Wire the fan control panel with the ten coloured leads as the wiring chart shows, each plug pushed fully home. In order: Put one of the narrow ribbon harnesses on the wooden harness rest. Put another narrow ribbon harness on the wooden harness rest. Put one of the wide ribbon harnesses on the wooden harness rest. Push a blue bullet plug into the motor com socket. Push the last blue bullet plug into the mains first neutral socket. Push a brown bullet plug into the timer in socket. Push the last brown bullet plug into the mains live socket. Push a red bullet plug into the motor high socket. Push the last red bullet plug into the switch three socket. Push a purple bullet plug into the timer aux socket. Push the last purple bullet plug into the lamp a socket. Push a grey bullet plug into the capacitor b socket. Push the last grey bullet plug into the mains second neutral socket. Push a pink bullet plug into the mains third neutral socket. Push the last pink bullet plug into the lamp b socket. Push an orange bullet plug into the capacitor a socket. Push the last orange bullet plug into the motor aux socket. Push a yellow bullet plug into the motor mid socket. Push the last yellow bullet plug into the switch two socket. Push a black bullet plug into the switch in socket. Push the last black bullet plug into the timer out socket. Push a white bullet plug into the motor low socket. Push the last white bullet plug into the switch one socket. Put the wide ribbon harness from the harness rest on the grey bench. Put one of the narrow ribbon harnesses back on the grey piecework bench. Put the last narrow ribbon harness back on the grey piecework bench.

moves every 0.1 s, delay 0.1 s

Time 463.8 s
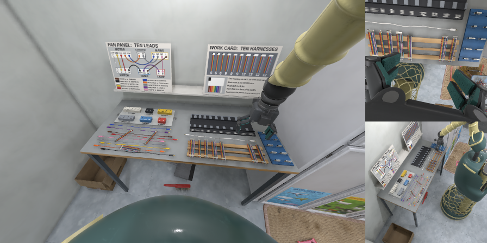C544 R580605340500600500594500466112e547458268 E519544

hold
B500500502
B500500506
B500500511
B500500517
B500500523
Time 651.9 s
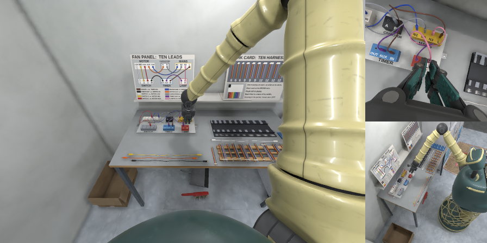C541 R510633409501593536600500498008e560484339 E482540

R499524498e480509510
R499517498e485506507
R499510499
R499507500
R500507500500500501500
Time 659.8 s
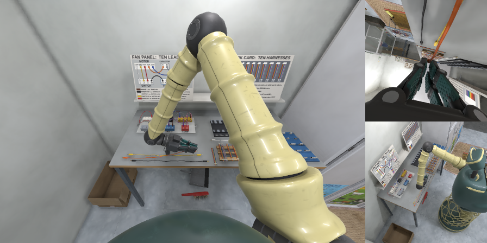C541 R514635357592539494510493599008e521508355 E482540

R482486538515516515500e529483496
R480490541517517517500e528487497
R478491543518517518500e527489497
R477490542518517518500e526490497
R478489542518517518500e524491498
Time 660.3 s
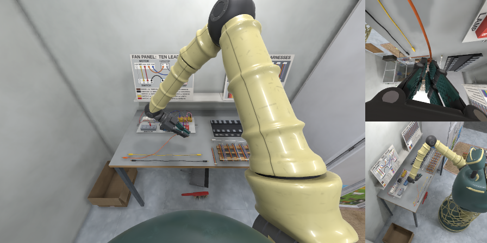C541 R504629377574565484542474587008e533501353 E482540

R478490541519517518500e522492498
R477491541519518518500e520494498
R477492541518518518500e519495497
R478492540518517518500e517495497
R477492541519517518500e514495497
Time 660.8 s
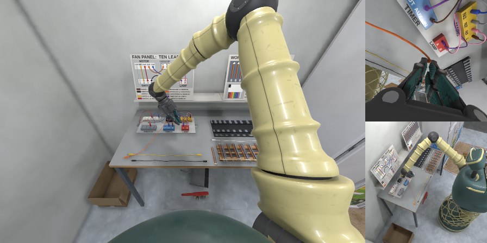C541 R491623402541591493579469553008e546497351 E482540

R476492541519517518500e510495497
R475494541519518518500e507496497
R476496540519518518500e502496497
R476499538518517518500e496496497
R477501536517515517500e490497497
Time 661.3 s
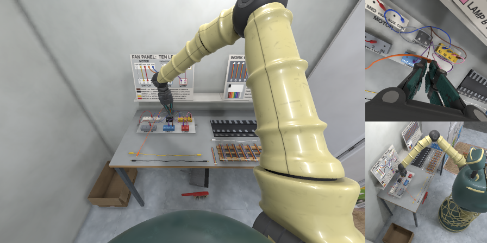C541 R480620423514598514597483517008e548496350 E482540

R481508529514512513500e486500499
R486514521511509510500e484503501
R492519511506505506500
R496519503503502502500
R498514500
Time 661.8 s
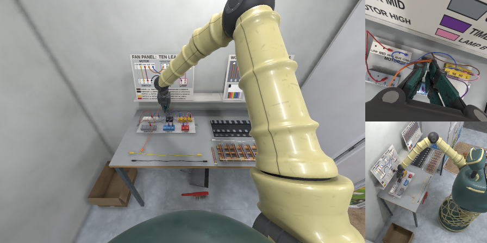C541 R472626435500595531600500498008e542497351 E482540

R499507499
hold
R501501500
hold
hold
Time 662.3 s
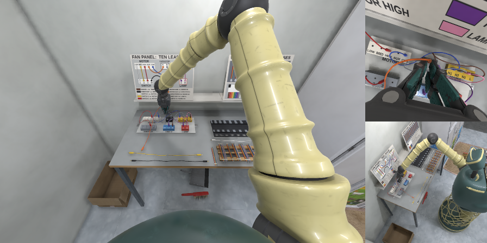C541 R472629435500595532600500498008e539498351 E482540

hold
hold
hold
hold
hold
